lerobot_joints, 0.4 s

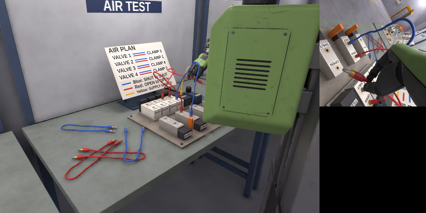R joints -55 97 34 98 21, 296 -636 1037, 37 8 -92, 11 99 13, 0, tips 19 38 125, 21 56 126, 6 33 91, -13 81 122. Torso joints 754. Base. Camera 57 496 1361, 34 -86 -39, -93 -37 0
{"j1.pos": -54.6, "j2.pos": 97.4, "j3.pos": 33.6, "j4.pos": 97.9, "j5.pos": 21.1, "grip.pos": 0, "thumb_x.pos": 19.4, "thumb_y.pos": 38.1, "thumb_z.pos": 125.0, "index_x.pos": 20.8, "index_y.pos": 56.4, "index_z.pos": 126.4, "middle_x.pos": 5.6, "middle_y.pos": 33.3, "middle_z.pos": 91.4, "ring_x.pos": -12.8, "ring_y.pos": 81.1, "ring_z.pos": 121.7, "t1.pos": 754.1, "forward.pos": 0.0, "left.pos": 0.0, "turn_left.pos": 0.0}

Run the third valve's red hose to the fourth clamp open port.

{"j1.pos": -56.8, "j2.pos": 95.4, "j3.pos": 33.1, "j4.pos": 97.3, "j5.pos": 15.0, "grip.pos": 0, "thumb_x.pos": 19.4, "thumb_y.pos": 40.2, "thumb_z.pos": 124.5, "index_x.pos": 20.6, "index_y.pos": 54.0, "index_z.pos": 125.7, "middle_x.pos": 5.6, "middle_y.pos": 33.2, "middle_z.pos": 91.3, "ring_x.pos": -12.8, "ring_y.pos": 81.0, "ring_z.pos": 121.6, "t1.pos": 754.1, "forward.pos": 0.2, "left.pos": 0.0, "turn_left.pos": 0.0}
